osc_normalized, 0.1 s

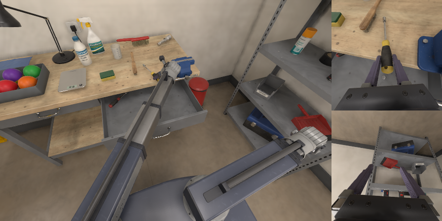R 108 -734 927, 7 -64 -76, 99 10 0, 80. L 779 -217 941, 68 20 -71, 28 -96 0, 33. Camera 31 -26 1563, 58 -20 -79, -32 -95 0

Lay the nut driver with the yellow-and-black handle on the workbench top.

[0.000, 0.000, 0.000, 0.000, 0.000, 0.000, -1.00, 0.115, 0.009, 0.003, 0.000, 0.000, 0.000, 0.44]
